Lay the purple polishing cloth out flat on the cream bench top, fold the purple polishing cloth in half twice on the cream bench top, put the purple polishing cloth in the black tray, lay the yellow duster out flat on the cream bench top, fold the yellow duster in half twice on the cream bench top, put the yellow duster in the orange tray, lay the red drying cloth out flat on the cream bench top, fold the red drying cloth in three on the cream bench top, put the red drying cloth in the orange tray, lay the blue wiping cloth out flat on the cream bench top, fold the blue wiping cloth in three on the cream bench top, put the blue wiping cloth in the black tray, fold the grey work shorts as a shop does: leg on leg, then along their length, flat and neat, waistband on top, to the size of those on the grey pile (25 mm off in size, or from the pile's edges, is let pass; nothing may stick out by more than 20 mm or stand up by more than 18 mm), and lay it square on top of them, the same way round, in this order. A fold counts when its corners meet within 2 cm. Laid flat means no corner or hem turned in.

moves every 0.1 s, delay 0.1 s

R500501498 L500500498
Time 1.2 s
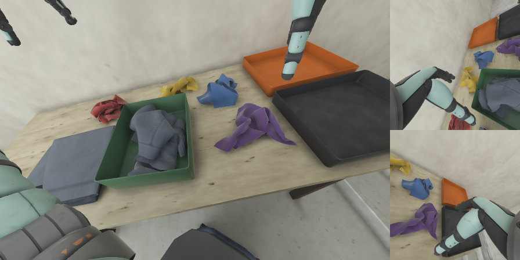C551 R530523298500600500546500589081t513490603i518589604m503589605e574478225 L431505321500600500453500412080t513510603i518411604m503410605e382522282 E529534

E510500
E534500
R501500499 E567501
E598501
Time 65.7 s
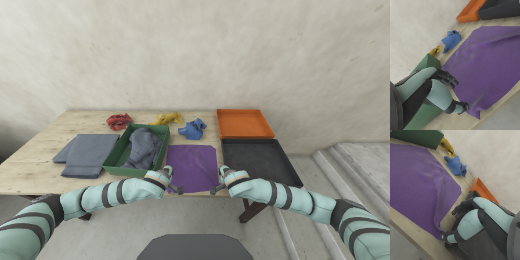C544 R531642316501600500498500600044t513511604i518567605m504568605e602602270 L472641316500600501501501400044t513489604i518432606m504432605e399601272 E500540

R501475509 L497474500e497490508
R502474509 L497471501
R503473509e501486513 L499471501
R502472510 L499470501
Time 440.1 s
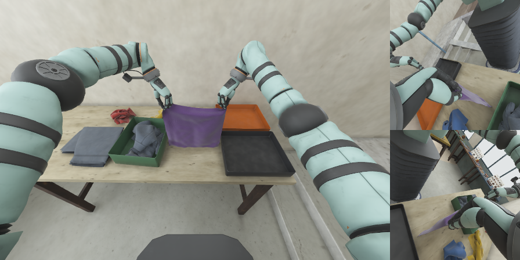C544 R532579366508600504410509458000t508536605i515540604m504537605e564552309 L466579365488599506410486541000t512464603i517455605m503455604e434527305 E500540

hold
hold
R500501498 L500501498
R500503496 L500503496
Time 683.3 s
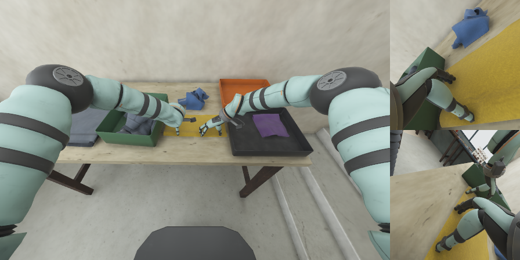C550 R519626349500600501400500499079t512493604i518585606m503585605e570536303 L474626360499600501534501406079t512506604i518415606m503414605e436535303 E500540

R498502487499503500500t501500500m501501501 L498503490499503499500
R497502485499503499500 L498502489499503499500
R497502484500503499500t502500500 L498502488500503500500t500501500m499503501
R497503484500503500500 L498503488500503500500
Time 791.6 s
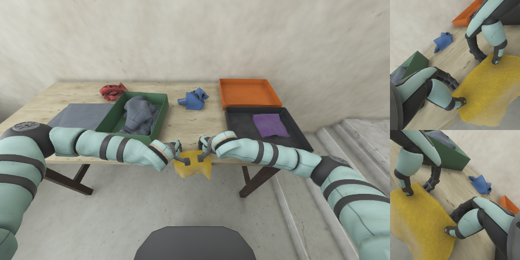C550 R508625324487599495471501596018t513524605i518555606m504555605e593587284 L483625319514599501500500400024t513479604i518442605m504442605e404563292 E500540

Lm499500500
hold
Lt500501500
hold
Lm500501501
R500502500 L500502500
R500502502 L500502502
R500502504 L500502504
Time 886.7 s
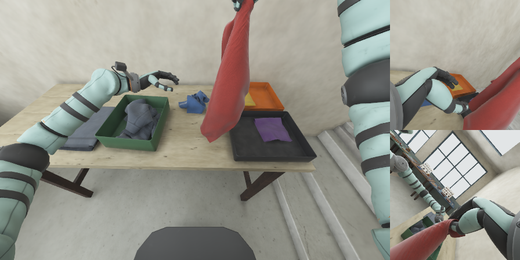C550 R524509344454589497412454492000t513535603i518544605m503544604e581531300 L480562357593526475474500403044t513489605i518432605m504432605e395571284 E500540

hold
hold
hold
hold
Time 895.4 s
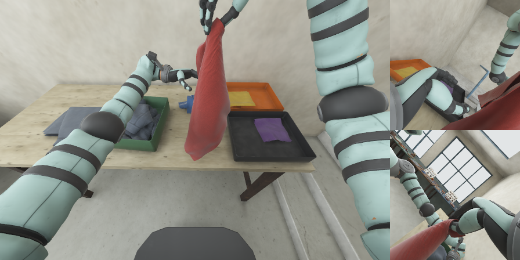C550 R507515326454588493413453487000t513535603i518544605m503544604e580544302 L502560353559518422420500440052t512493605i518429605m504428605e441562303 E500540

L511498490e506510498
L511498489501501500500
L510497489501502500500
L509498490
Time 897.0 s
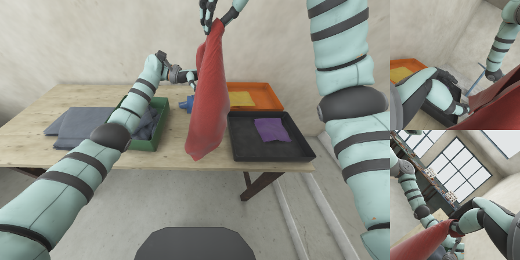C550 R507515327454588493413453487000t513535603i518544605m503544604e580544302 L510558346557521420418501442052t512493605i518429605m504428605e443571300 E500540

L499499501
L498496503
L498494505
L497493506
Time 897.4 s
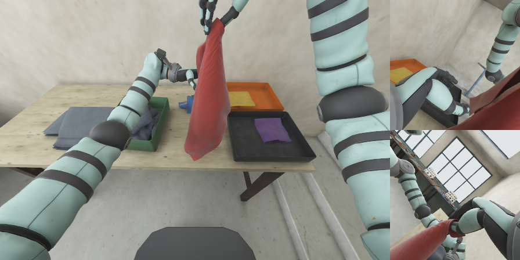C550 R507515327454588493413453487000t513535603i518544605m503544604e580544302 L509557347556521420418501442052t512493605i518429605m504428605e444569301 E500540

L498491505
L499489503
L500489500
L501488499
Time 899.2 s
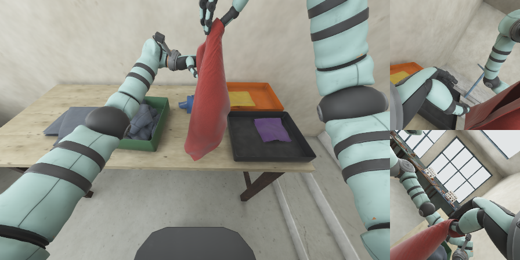C550 R507515327454588493413453487000t513535603i518544605m503544604e580544302 L510549350556521420418500442052t512493605i518429605m504428605e447559303 E500540

L503515499499499499500
L503515499
L503515498
L503515497
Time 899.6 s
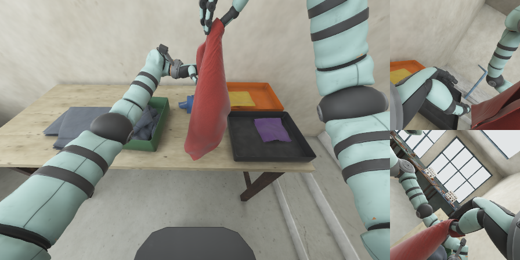C550 R507515327454588493413453487000t513535603i518544605m503544604e580544302 L512556350558518421419500441052t512493605i518429605m504428605e447563302 E500540

L503515496
L504515496
L504514497
L503514496
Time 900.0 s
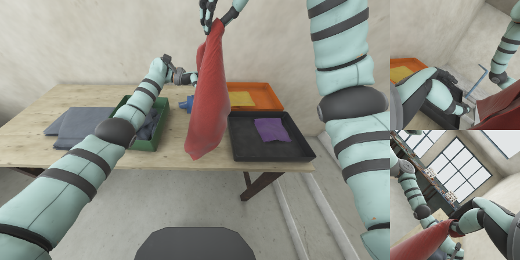C550 R507515327454588493413453487000t513535603i518544605m503544604e580544302 L514563349558518421419501441052t512493605i518429605m504428605e449567301 E500540

L503512494
L502508489500500500500
L502504485
L501501483
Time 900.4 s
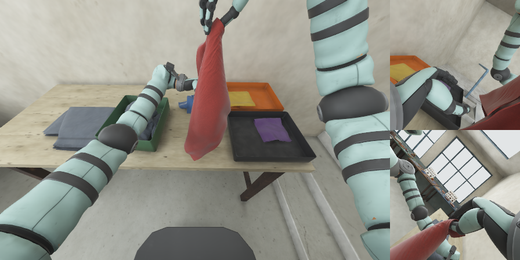C550 R507515327454588493413453487000t513535603i518544605m503544604e579544302 L515567347558518421419500441052t512493605i518429605m504428605e448572300 E500540

L500501483
L500501484
L501501485
L500501487
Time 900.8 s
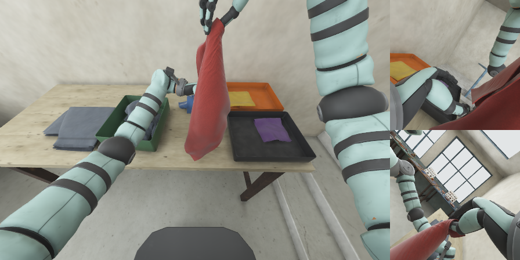C550 R507515327454588493413453487000t513535603i518544605m503544604e580544302 L516567340558518421419500441052t512493605i518429605m504428605e444581296 E500540

L499501490
L500501495
L500501498
hold
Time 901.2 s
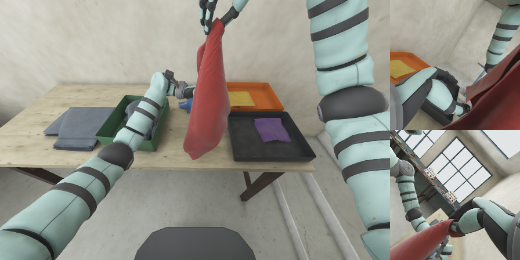C550 R507515327454588493413453487000t513535603i518544605m503544604e580544302 L516568337558518421419500441052t512493605i518429605m504428605e442585294 E500540

hold
hold
hold
hold
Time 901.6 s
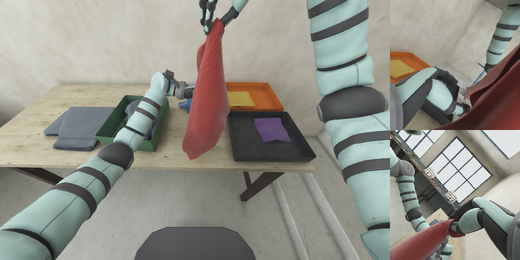C550 R507515327454588493413453487000t513535603i518544605m503544604e579544302 L516568337558518420419500441052t512493605i518429605m504428605e442585294 E500540

hold
hold
hold
hold
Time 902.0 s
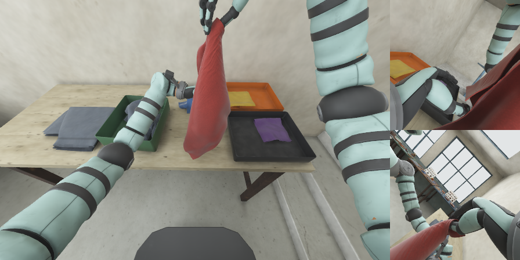C550 R507515327454588493413453487000t513535603i518544605m503544604e579544302 L516568337558518420419500441052t512493605i518429605m504428605e442585294 E500540

hold
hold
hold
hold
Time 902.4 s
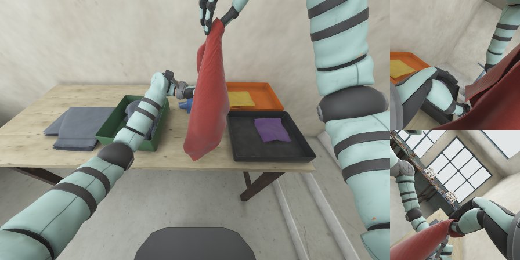C550 R507515327454588493413453487000t513535603i518544605m503544604e579544302 L516568337558518420419500441052t512493605i518429605m504428605e442585294 E500540

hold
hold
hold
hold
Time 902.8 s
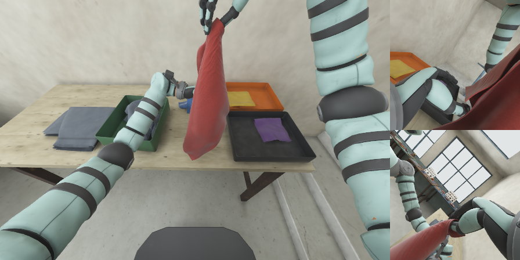C550 R507515327454588493413453487000t513535603i518544605m503544604e579544302 L516568337558518420419500441052t512493605i518429605m504428605e442585294 E500540

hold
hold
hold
L499498499
L499496499
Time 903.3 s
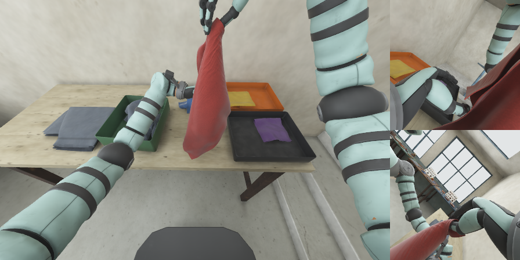C550 R507515327454588493413453487000t513535603i518544605m503544604e579544302 L516567337558518420419500441052t512493605i518429605m504428605e442585294 E500540

L499493498
L499491498
L499490498
L499489498
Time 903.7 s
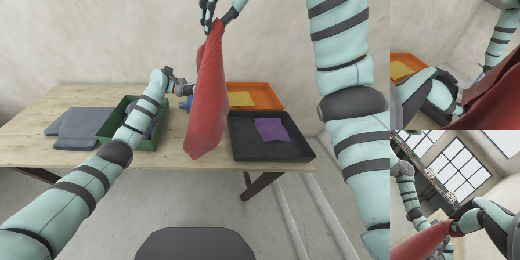C550 R507515327454588493413453487000t513535603i518544605m503544604e579544302 L515564336558518421419500441052t512493605i518429605m504428605e442584295 E500540

L499489498500500499500
L499490498
L499492498
L499495498
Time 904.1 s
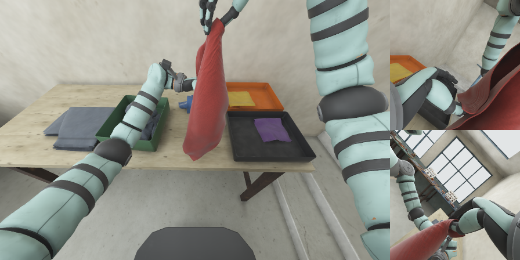C550 R507515327454588493413453487000t513535603i518544605m503544604e579544302 L515559336558518421419501441052t512493605i518429605m504428605e441582296 E500540

L499498498
hold
hold
hold
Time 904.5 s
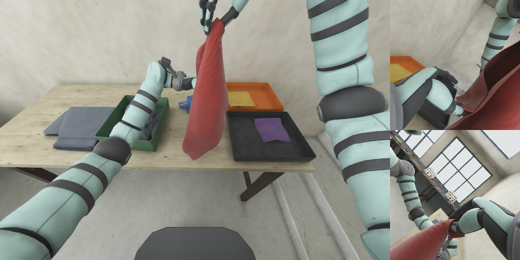C550 R507515327454588493413453487000t513535603i518544605m503544604e579544302 L515558336558518421419501441052t512493605i518429605m504428605e441582296 E500540

hold
hold
hold
hold
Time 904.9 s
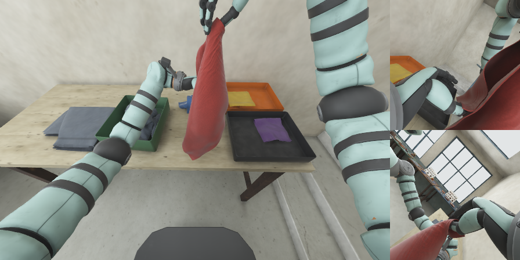C550 R507515327454588493413453487000t513535603i518544605m503544604e579544302 L515558336558518421419501441052t512493605i518429605m504428605e441582296 E500540

hold
L498500498t500496500i500504500m500504500
L495500496t500490500i500510500m500510500
L494500496t500488500i500512500m500512500
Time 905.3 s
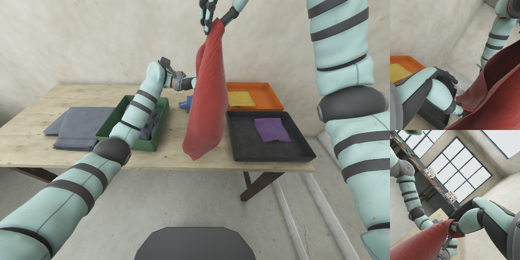C550 R507515327454588493413453487000t513535603i518544605m503544604e579544302 L514558336558518421419501441048t512491605i518431605m504430605e440582296 E500540

L495500496t500489500i500512500m500512500
L495500496500500500500t500489500i500512500m500512500
L495501495t500490500i500511500m500512500
L495501495t500490500i500506500m500505500
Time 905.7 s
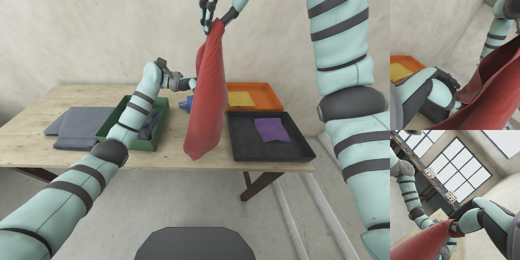C550 R507515327454588493413453487000t513535603i518544605m503544604e579544302 L512558334558518421419501441019t512477605i518446606m504446605e438583295 E500540

L495500496t500496500i500504500m500505500
L494500496t500499499i500502499m500501499
L495500496t501495498i500506498m500504499
L497500497t501491497i499508498m500504499
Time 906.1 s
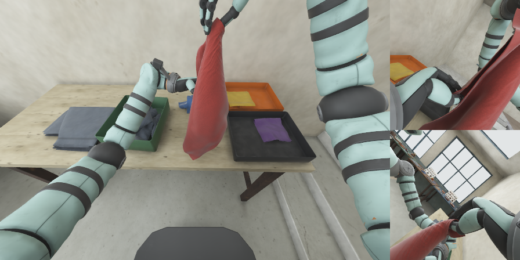C550 R507515327454588493413453487000t513535603i518544605m503544604e579544302 L510558333558518421419501441007t513471604i518452605m504451605e436584295 E500540

Lt501490497i499507498m500504499
hold
hold
hold
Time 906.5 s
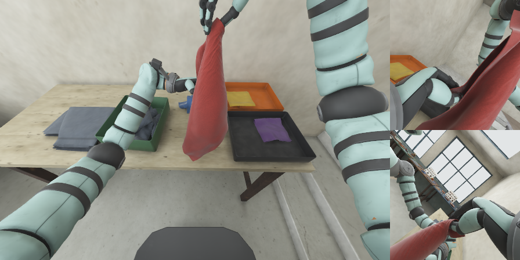C550 R507515327454588493413453487000t513535603i518544605m503544604e579544302 L509558333558518421419501441000t513468603i517456604m503454605e435585294 E500540

Li500505498
hold
hold
hold
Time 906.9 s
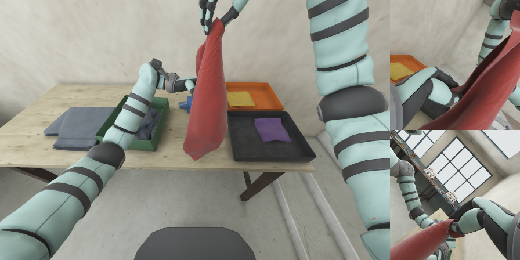C550 R507515327454588493413453487000t513535603i518544605m503544604e580544302 L509558333558518421419501441000t513467603i517456604m503454605e435585294 E500540

hold
hold
R502500498500503500500 L496497499502498502500
R503500498500507499500 L491492499504497505500
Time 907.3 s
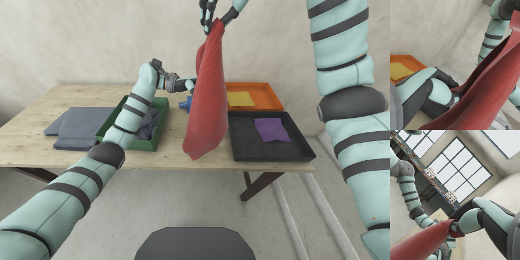C550 R507515327454588494412453488000t513535603i518544605m503544604e580544302 L509558333558518421419501441000t513467603i518456604m503454605e435585294 E500540

R505500498500511499500 L486487499507497507500
R506501498500514498500 L483484499510496508500
R506501498500515498500 L482484499510495509500
R506500498500515499500 L481484499510495509500
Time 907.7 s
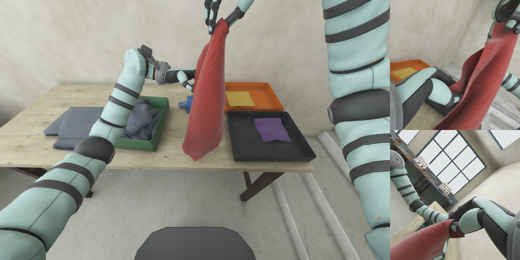C550 R510515327455590502411455504000t513535603i518544605m503544604e585544300 L503552333560534428423499436000t513467603i518456604m503454605e429580296 E500540

R506500498500515499500 L481484500511496509500
R506500498500515498500e511496495 L482484499510496509500
R506500498500514498500 L484483498510495508500
R506500498500513498500 L486483497511495508500
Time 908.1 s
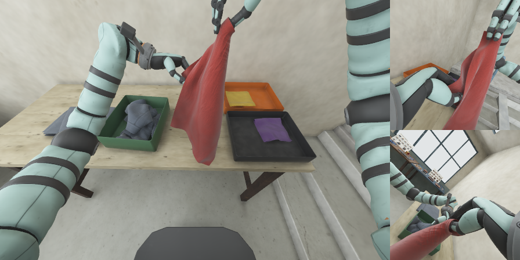C550 R513515327459590512413457525000t513535603i518545605m503544604e591543297 L495545333559553439429499430000t513467603i518456604m503454605e421572297 E500540

R505501497499512499500 L489484495512495508500
R503502496499511499500 L492484493512495508500e492485501
R503502497499510498500 L493485492512495508500
R503501497499510498500 L493485492512494508500
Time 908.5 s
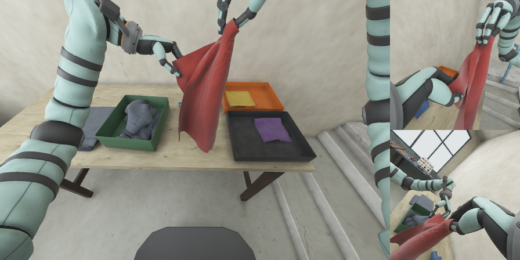C550 R515515326464591518418460541000t513535603i518545605m503544604e596540295 L490538332556570455434504425000t513467603i518456604m503454605e415564298 E500540

R503501497499510499500 L493485492512494507500
R503502496500510499500 L494484492512494507500
R503502496500510499500 L494484492512494508500
R503502497499510499500 L495484491512495508500
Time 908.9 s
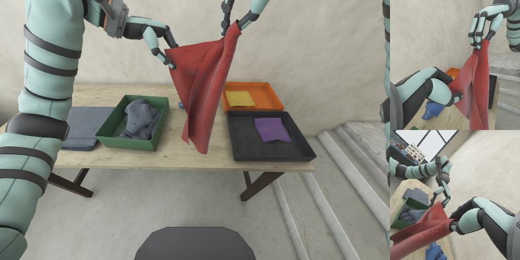C550 R516516325469592522425461553000t513535603i518545605m503544604e599536292 L487531329550583474441511420000t513467603i518456604m503454605e411557297 E500540

R504502497499510499500 L495485491512495507500
R504501497499510498500 L494486492512494507500
R503502497499510498500 L494485493511494508500e498481499
R502502497499510499500 L495484493512494508500
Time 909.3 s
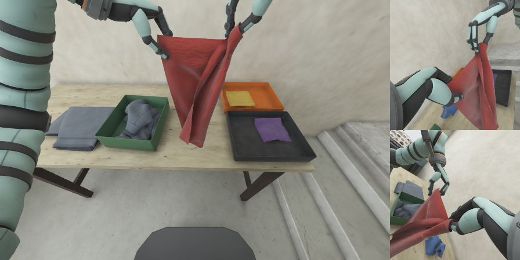C550 R518517325474593525433464565000t514535603i518545605m503544604e601532290 L484525327541591495446520418000t513467603i518456604m503454605e407548296 E500540

R503502497499510499500 L496485492512495508500m500503499
R503501497500509499500 L495487492511495507500
R503501497500507499500 L496489493510495506500
R502501498499506499500 L497492495507497504500t501493498
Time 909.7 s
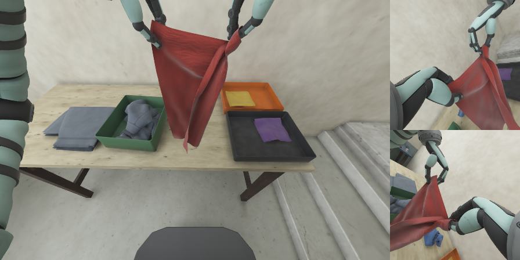C550 R519517324479594528443465574000t514535603i518545605m503544605e602527288 L482519325530594514451528418000t513467603i518456604m503454605e406539295 E500540

L498496497503499502500
hold
Lt501493498
hold
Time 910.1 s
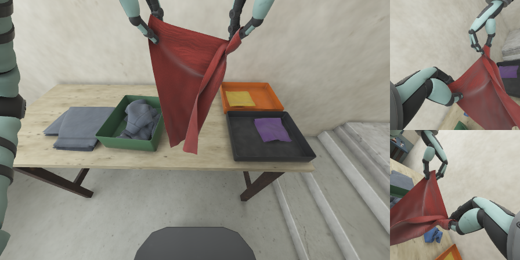C550 R520517324481594528446466577000t514535603i518545605m503544605e603525287 L481517324527594519451530418000t513467603i518455605m503454605e406536295 E500540

hold
hold
hold
Li499506498
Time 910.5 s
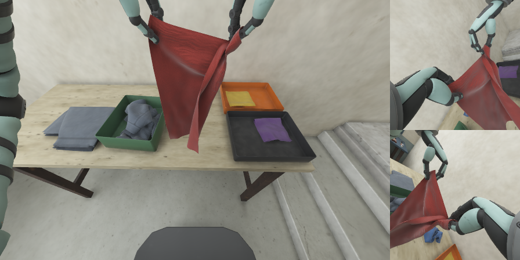C550 R520517324481594528446466577000t514535603i518545605m503544605e602525287 L481517324527594519451530418000t513467603i518455605m503454605e405536295 E500540

hold
Lt501492498i500507498
Lm500503499
Lt501492497m500504499
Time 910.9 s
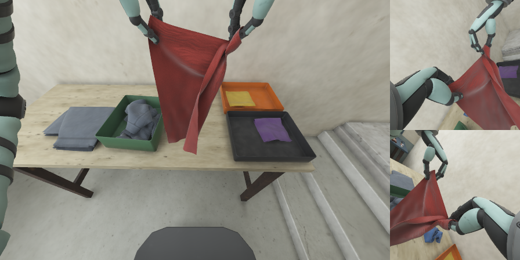C550 R520517324481594528446466577000t514535603i518545605m503544605e602525287 L481517324527594519451530418000t513467604i518455605m503454605e405536295 E500540

Lt501491497i499508497
hold
Lm501504498
hold
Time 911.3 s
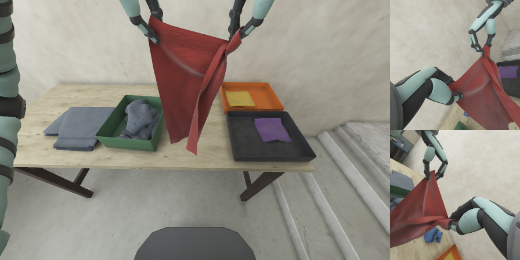C550 R520517324481594528446466577000t514535603i518545605m503544605e602525287 L481517324527594519451530418000t513467604i518456605m503455605e405536295 E500540

hold
hold
hold
hold
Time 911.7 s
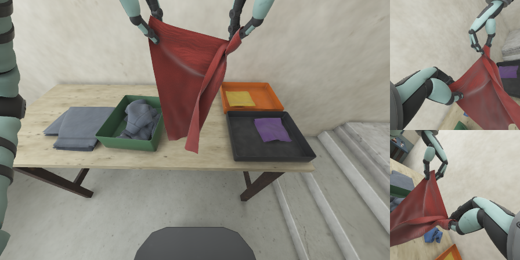C550 R520517324481594528446466577000t514535603i518545605m503544605e602525287 L481517324527594519451530418000t513467604i518456605m504455605e405536295 E500540

hold
hold
hold
hold
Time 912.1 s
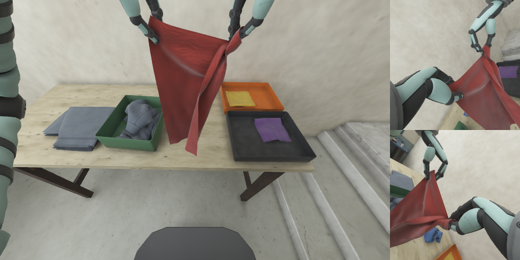C550 R520517324481594528446466577000t514535603i518545605m503544605e602525287 L481517324527594519451530418000t513467604i518456605m504455605e405536295 E500540

hold
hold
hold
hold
